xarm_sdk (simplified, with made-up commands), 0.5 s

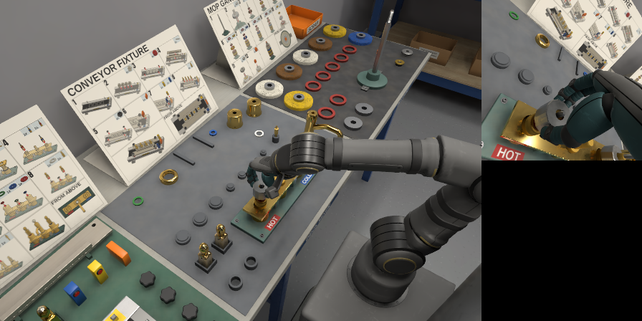R 368 74 122, 0 0 -100, 96 -27 0, 33, tips 13 17 104, 20 62 105, 6 62 105. Base. Camera 85 541 779, 41 -56 -72, -81 -59 -1
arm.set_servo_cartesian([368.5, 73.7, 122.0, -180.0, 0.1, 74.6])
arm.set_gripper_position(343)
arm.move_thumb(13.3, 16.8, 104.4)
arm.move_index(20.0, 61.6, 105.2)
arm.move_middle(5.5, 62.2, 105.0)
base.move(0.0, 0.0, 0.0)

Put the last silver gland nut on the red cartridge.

arm.set_servo_cartesian([367.8, 73.2, 99.3, -180.0, 0.0, 74.6])
arm.set_gripper_position(185)
arm.move_thumb(15.3, 44.8, 95.4)
arm.move_index(17.9, 47.5, 101.4)
arm.move_middle(5.4, 48.4, 100.2)
base.move(0.1, 0.0, 0.0)
